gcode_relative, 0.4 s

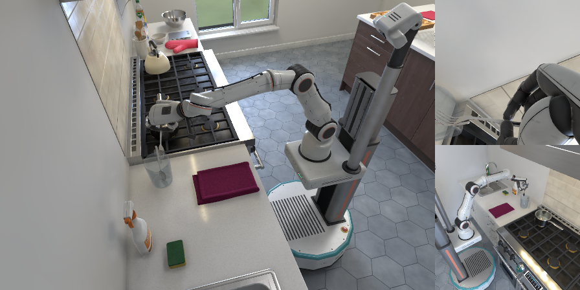R 827 -42 1209, 17 -51 -85, 94 -16 29, 0, tips 25 54 155, 26 77 158, 9 64 90, -14 61 80, -32 60 73. Camera 734 908 1962, -12 -72 -69, -97 22 -6

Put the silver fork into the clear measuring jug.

G91 G1 X46.6 Y-12.2 Z-27.4 A-6.6 B7.8 C7.5 S0.1
M100 (thumb) 0.0 1.1 0.1
M100 (index) 0.0 -1.0 0.0
